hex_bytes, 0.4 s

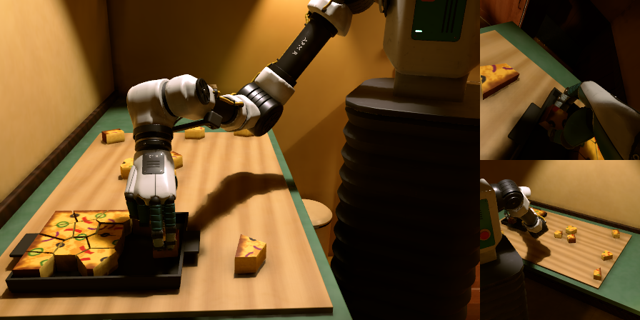R -119 373 633, 0 100 0, 12 0 -99, 36, tips 15 20 124, 23 71 125, 6 72 125, -10 43 55, -22 41 51. Base. Camera 439, 0 36 93, 100 -1 0

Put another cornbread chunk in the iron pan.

80A80589F800800800C77800800800800800800800800800800800800800800800800800800
